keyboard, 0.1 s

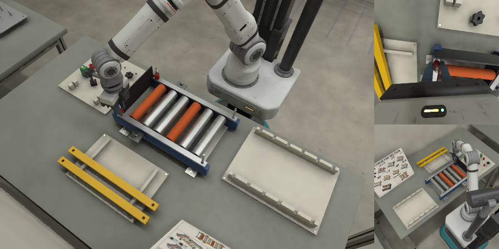R -223 799 583, -1 100 0, 36 0 93, 18. Base. Camera 1722, 2 84 55, 100 -2 0

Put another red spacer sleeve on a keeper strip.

> f3 x8
